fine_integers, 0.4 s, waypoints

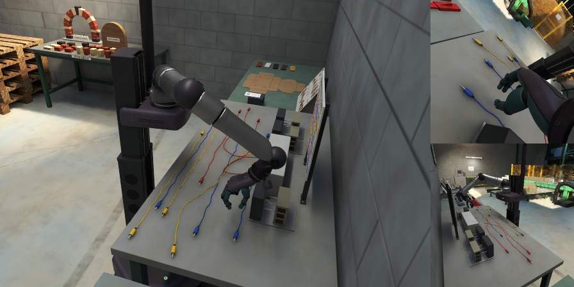R 399 -342 90, -1 1 -100, -100 -7 1, 25, tips 15 27 124, 24 67 126, 6 67 125, -10 40 66, -21 39 60. Base. Camera 400 -1215 855, -9 86 -51, 99 13 5
39884,-34166,9047,-22961,21434,194,2477,1487,2692,12436,2354,6666,12560,641,6671,12524,-994,4022,6578,-2109,3929,5966,0,0,0

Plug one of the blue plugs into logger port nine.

41481,-39617,4763,-20395,23906,113,2469,1453,2695,12437,2417,6732,12544,641,6664,12527,-1000,4030,6567,-2161,3925,5920,21,3,0
